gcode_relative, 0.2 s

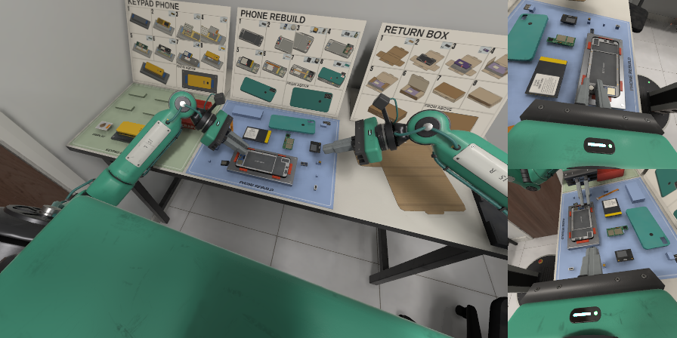R 547 -33 97, -6 81 -58, 100 8 1, 0. L 518 205 36, 6 -80 -60, -100 -7 0, 12. Base. Camera 123 25 534, 54 20 -81, 34 -94 0

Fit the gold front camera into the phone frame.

T2 G91 G1 X0.9 Y0.3 Z3.0
